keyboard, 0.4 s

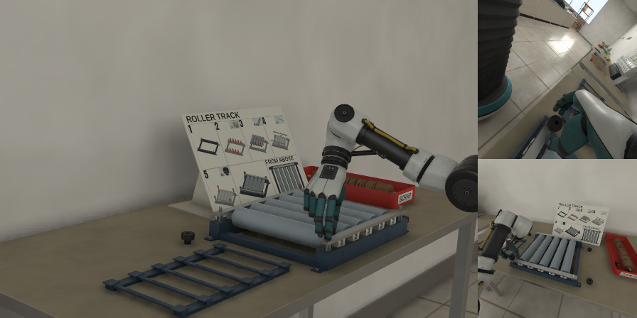R 218 442 1512, 0 100 -1, -41 0 -91, 48, tips 15 15 124, 24 78 126, 7 78 125, -10 40 66, -21 39 60. Base. Camera 532, 1 19 98, 100 -5 0

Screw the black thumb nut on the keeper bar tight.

> x6 thumb 0 5 1 index 0 -6 0 middle 0 -5 0
